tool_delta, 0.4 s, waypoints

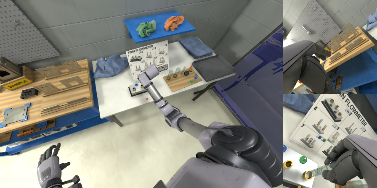R 69 641 500, 17 98 4, -16 -1 99, 11, tips 14 32 124, 21 58 125, 5 58 124, -12 43 56, -28 40 51. L -422 597 -54, -35 88 33, 49 47 -73, 96, tips 15 12 123, 26 -105 124, 5 -106 125, -16 -106 122, -40 -102 103. Base. Head -39 62. Camera 1614, 0 88 47, 100 0 0

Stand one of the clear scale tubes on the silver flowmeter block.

R497500508501504500489t502516495i499489496m500494497r500499501l500500500 L501500500 B500500500
